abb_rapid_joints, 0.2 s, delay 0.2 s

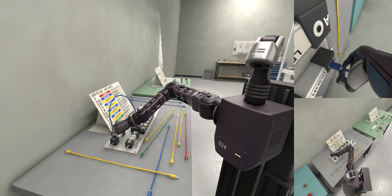R joints 73 98 -101 114 -4 -28 30, 443 -484 72, 48 -68 -55, 82 58 0, 0, tips 15 32 89, 16 46 91, 6 38 53, -9 37 46, -19 35 42. Torso joints 641. Base. Camera 588 281 541, -40 -86 -31, -91 42 2
MoveAbsJ [72.9,97.7,-101.1,114.1,-4.1,-27.8,29.7], vmax, fine, tool0;
g_MoveTo 0.0;
Set_thumb [14.8,32.2,89.5];
Set_index [15.6,45.9,91.4];
Set_middle [5.6,38.4,52.6];
Set_ring [-9.0,36.8,46.3];
Set_little [-18.9,34.9,42.2];
Set_torso [641.3];
Set_base [0.0,0.0,0.0];

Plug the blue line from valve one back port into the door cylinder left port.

MoveAbsJ [72.3,98.3,-99.9,114.8,-1.5,-27.9,27.3], vmax, fine, tool0;
g_MoveTo 9.7;
Set_thumb [14.8,22.4,91.5];
Set_index [14.5,55.8,91.3];
Set_middle [5.6,36.5,61.9];
Set_ring [-8.4,33.6,55.1];
Set_little [-17.9,33.3,47.8];
Set_base [-0.1,0.0,0.0];
